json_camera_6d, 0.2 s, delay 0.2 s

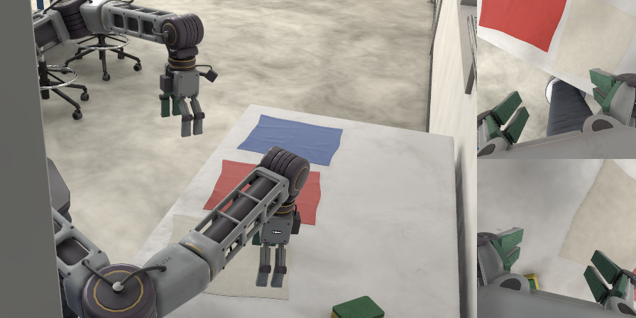R 56 215 1262, -12 84 53, -4 -54 84, 112. L -139 -82 1493, -5 89 46, 48 43 -77, 112. Camera 889, 5 -89 -46
{"right": {"position": [0.056, 0.215, 1.262], "rotation": [-0.992, -0.080, -0.101, -0.042, -0.538, 0.842], "gripper": 0.112}, "left": {"position": [-0.139, -0.082, 1.493], "rotation": [0.878, -0.176, 0.445, 0.476, 0.426, -0.769], "gripper": 0.112}}

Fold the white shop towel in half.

{"right": {"position": [0.072, 0.216, 1.285], "rotation": [-0.995, -0.091, -0.044, 0.009, -0.510, 0.860], "gripper": 0.112}, "left": {"position": [-0.139, -0.082, 1.493], "rotation": [0.878, -0.177, 0.445, 0.476, 0.425, -0.770], "gripper": 0.112}}
